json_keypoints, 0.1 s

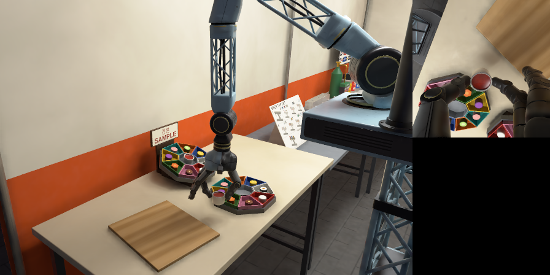R 462 222 99, 3 2 -100, 85 53 3, 42, tips 0 -34 175, 30 95 176, 0 31 178, -30 99 175. Camera -190 1100 717, 59 -73 -34, -77 -64 1
{"arm": {"points": [458.2, 219.7, 219.3, 435.3, 205.3, 98.3, 488.0, 238.3, 100.4], "thumb": [0.0, -34.0, 175.4], "index": [30.3, 95.2, 176.3], "middle": [0.0, 31.5, 177.5], "ring": [-30.3, 98.7, 175.0]}}

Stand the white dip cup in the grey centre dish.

{"arm": {"points": [460.3, 186.4, 220.1, 443.4, 176.2, 99.4, 484.1, 200.7, 101.0], "thumb": [0.0, -26.4, 173.6], "index": [30.3, 94.8, 176.5], "middle": [0.0, 20.1, 174.8], "ring": [-30.3, 98.3, 175.2]}}
